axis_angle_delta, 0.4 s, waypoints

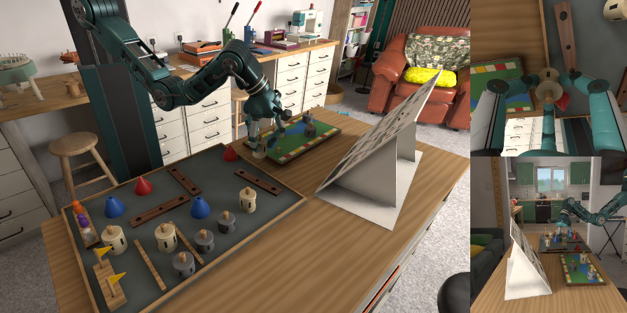R 533 325 101, 0 -1 -100, -39 -92 1, 34, tips 0 -25 152, 23 13 152, -22 13 152. Base. Camera 1065 2 470, -76 35 -56, 43 90 -2

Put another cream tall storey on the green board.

position: -4.0 9.2 -0.3; rotation: 0.78 0.24 0.58 0.9; gripper: 2.0; thumb: 0.0 1.0 -0.4; index: -1.3 -0.7 -0.6; middle: 1.3 -0.7 -0.6
